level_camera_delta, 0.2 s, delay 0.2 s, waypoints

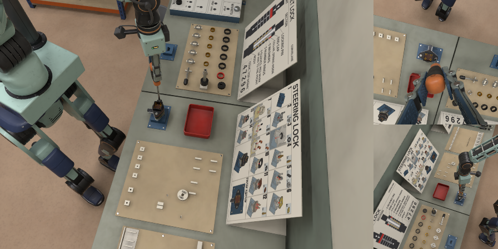R -101 721 600, 0 100 1, -32 -1 95, 31. Base. Camera 1768, 0 87 49, 100 0 0

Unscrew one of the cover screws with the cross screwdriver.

R500502501499442499491 B500500500
